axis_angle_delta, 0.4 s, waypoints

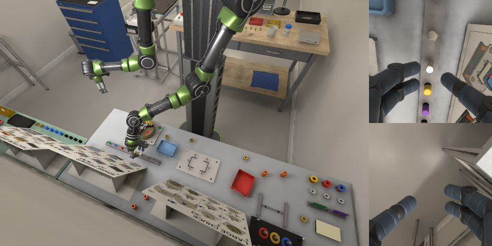R 276 -579 963, -1 0 -100, 64 77 0, 34, tips 0 -26 146, 12 25 147, -12 25 146. L 530 -75 914, -1 0 -100, 99 14 -1, 24, tips 0 21 146, 12 -20 146, -12 -20 146. Base. Camera 762 405 1808, -48 -32 -81, -50 86 -4

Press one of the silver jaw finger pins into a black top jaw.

right position: 0.0 0.0 0.0; gripper: 3.4; thumb: 0.0 -0.1 0.0; index: 0.0 0.0 0.0; middle: 0.0 -0.1 0.0
left position: 0.2 0.2 -0.4; rotation: -0.05 -0.95 0.30 0.1; gripper: 2.4; index: 0.0 0.0 0.0; middle: 0.0 0.0 0.0
base: 0.0 0.0 0.0
